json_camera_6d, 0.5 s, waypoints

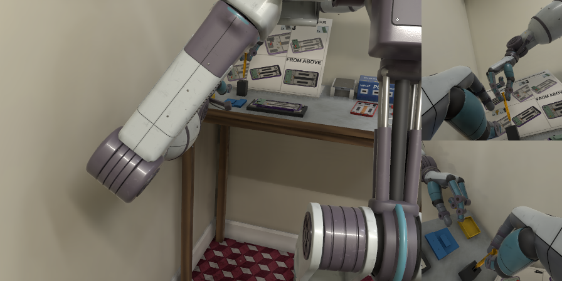R 123 -296 1552, -13 88 46, -99 -8 -12, 0, tips 21 48 153, 25 72 154, 9 56 79. L 57 -200 1460, 43 5 90, 1 100 -6, 12, tips 22 -35 154, 23 -82 155, 9 -54 92. Base. Camera 1254, 3 -93 -37
{"right": {"position": [0.123, -0.296, 1.552], "rotation": [0.066, 0.473, -0.878, -0.989, -0.083, -0.120], "gripper": 0.000, "thumb": [0.021, 0.048, 0.153], "index": [0.025, 0.072, 0.154], "middle": [0.009, 0.056, 0.079]}, "left": {"position": [0.057, -0.200, 1.460], "rotation": [0.905, -0.032, -0.425, 0.007, 0.998, -0.059], "gripper": 0.012, "thumb": [0.022, -0.035, 0.154], "index": [0.023, -0.082, 0.155], "middle": [0.009, -0.054, 0.092]}, "base": [0.000, 0.000, 0.000]}

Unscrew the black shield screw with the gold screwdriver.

{"right": {"position": [0.129, -0.314, 1.537], "rotation": [0.067, 0.467, -0.882, -0.990, -0.080, -0.117], "gripper": 0.000, "thumb": [0.024, 0.065, 0.147], "index": [0.027, 0.056, 0.148], "middle": [0.009, 0.056, 0.078]}, "left": {"position": [0.057, -0.200, 1.460], "rotation": [0.905, -0.032, -0.425, 0.007, 0.998, -0.059], "gripper": 0.013, "thumb": [0.022, -0.035, 0.154], "index": [0.023, -0.082, 0.155], "middle": [0.009, -0.054, 0.093]}, "base": [0.000, 0.000, 0.000]}
